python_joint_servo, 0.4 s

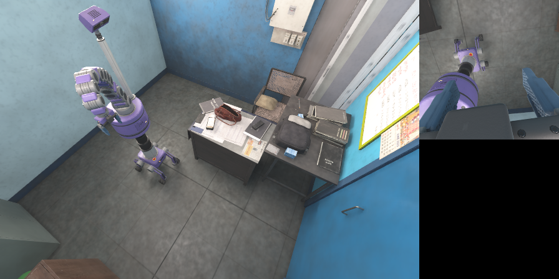R joints 52 9 -5 9 10 39 -43, 397 -326 717, 0 0 -100, 0 -100 0, 94. Torso joints 348. Base. Camera 1243 -644 1566, -26 49 -83, 89 45 -2
arm.servo_j([0.914, 0.151, -0.091, 0.164, 0.183, 0.674, -0.753])
arm.gripper.move(0.094)
torso.move(0.348)
base.move(0.000, 0.000, 0.000)

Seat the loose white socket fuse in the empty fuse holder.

base.move(0.075, -0.046, -0.029)
